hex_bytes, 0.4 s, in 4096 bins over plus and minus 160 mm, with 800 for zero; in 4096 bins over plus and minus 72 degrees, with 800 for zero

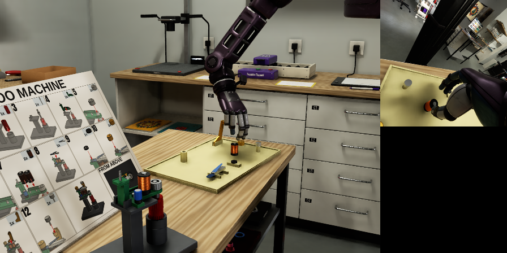R 126 331 1114, 0 100 0, 36 0 -93, 34, tips 13 16 105, 20 62 105, 5 62 106, -9 34 55, -18 33 50. Base. Camera 402, 0 27 96, 100 0 0

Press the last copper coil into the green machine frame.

7DF7E7852800800800934800800800800800800800800800800800800800800800800800800
